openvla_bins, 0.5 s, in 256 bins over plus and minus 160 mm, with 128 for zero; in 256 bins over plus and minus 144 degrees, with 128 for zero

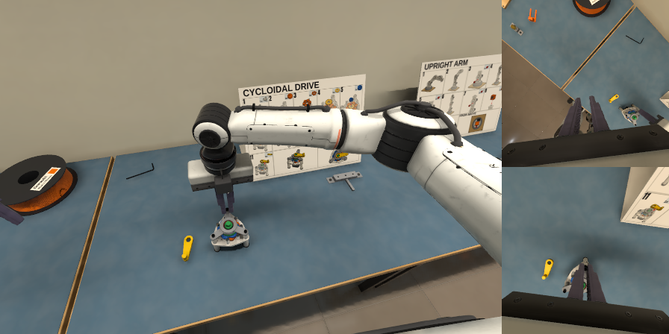R -62 105 548, 0 67 74, 98 -15 14, 7. L -346 79 286, 0 67 74, 45 -66 60, 21. Base. Head -9 48. Camera 570, 0 -67 -74

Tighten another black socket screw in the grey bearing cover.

128 129 128 128 163 167 10 128 128 128 128 128 128 42 128 128 128 128 128
